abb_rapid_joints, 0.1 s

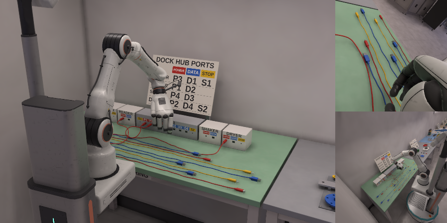R joints 3 26 100 -49 96 127, 531 -117 82, 11 -1 -99, -85 -51 -9, 5, tips 24 48 154, 25 86 157, 9 62 105, -14 57 94, -30 55 84. Torso joints 521. Base. Camera -1071 -776 831, 87 36 -35, 38 -93 -1
MoveAbsJ [2.9,26.1,100.0,-49.2,96.2,126.5], vmax, fine, tool0;
g_MoveTo 5.2;
Set_thumb [24.2,47.8,154.5];
Set_index [25.2,86.4,157.0];
Set_middle [8.7,62.0,104.8];
Set_ring [-13.8,57.0,93.9];
Set_little [-30.0,55.4,84.2];
Set_torso [521.3];
Set_base [0.0,0.0,0.0];

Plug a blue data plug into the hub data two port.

MoveAbsJ [8.4,28.3,97.0,-49.5,101.0,126.7], vmax, fine, tool0;
g_MoveTo 5.4;
Set_thumb [24.3,47.8,154.5];
Set_index [25.3,86.3,156.6];
Set_middle [8.7,62.5,104.5];
Set_ring [-13.9,57.5,93.4];
Set_little [-29.7,55.3,84.2];
Set_base [0.2,0.0,0.0];
